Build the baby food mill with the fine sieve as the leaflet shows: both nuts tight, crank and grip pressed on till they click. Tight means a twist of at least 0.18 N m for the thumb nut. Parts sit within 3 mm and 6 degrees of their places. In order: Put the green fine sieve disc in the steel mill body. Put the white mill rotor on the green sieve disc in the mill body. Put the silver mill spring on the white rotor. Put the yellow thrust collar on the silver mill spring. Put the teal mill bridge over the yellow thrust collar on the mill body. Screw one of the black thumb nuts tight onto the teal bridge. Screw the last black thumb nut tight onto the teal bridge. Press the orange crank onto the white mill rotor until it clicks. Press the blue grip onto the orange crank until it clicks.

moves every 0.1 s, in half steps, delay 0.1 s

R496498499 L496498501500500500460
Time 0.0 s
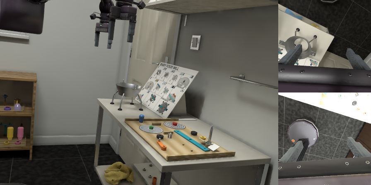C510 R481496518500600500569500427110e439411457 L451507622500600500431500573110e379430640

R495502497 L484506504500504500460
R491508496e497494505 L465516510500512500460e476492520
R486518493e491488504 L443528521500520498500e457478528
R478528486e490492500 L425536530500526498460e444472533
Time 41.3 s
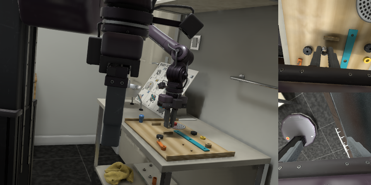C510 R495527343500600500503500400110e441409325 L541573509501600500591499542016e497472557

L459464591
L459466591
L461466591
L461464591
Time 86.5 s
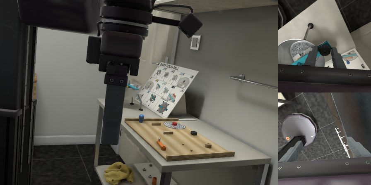C510 R495527344500600500503500400110e441409325 L485552635501600500515500599034e453450574

L498498498500400500500
L500498498498400500500
L500498498498398500500
L499498496500398500500
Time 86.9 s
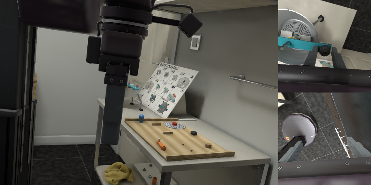C510 R495527344500600500503500400110e441409325 L485552635501600500449500586034e453450574

L497498497500398502500
L498496498500400500500
L498498498500406500500
L498498498500442500500
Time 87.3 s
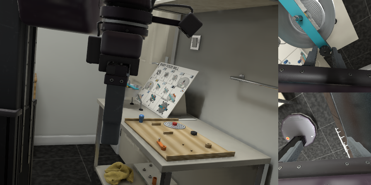C510 R495527344500600500503500400110e441409325 L485552635500600500401500517034e453450574

L498498498500482500500
hold
L499498496500500500487
hold
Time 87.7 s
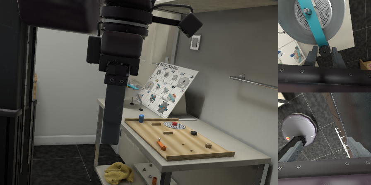C510 R495527344500600500503500400110e441409325 L485552635500600500400500500034e453450574

hold
hold
hold
hold
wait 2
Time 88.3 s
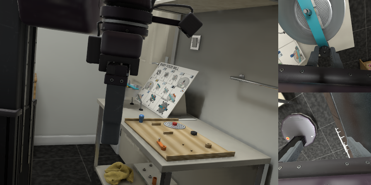C510 R495527344500600500503500400110e441409325 L485552635500600500400500500026e453450574

L498498498500544498500
L498498498500586498500
L500498498500600498500
L500498498500602498500
